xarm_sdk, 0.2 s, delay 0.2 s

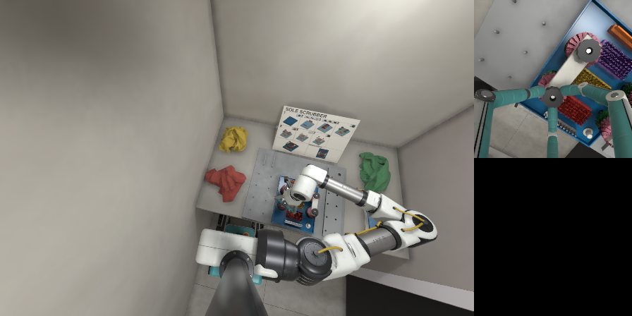R 264 -213 914, 0 0 -100, 0 -100 0, 25, tips 0 -19 198, 17 9 198, -16 9 198. Base. Camera 44 1 1910, 40 7 -92, 16 -99 0
arm.set_servo_cartesian([263.7, -212.8, 914.2, -179.7, 0.1, -0.3])
arm.set_gripper_position(120)
arm.move_thumb(0.0, -19.1, 198.4)
arm.move_index(16.6, 8.6, 198.2)
arm.move_middle(-16.1, 8.6, 198.3)
base.move(0.0, 0.0, 0.0)

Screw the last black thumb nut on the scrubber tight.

arm.set_servo_cartesian([262.7, -213.9, 914.1, -180.0, 0.1, -60.9])
arm.set_gripper_position(47)
arm.move_thumb(0.0, 0.0, 192.3)
arm.move_index(-6.3, -1.5, 189.3)
arm.move_middle(5.0, -4.5, 189.3)
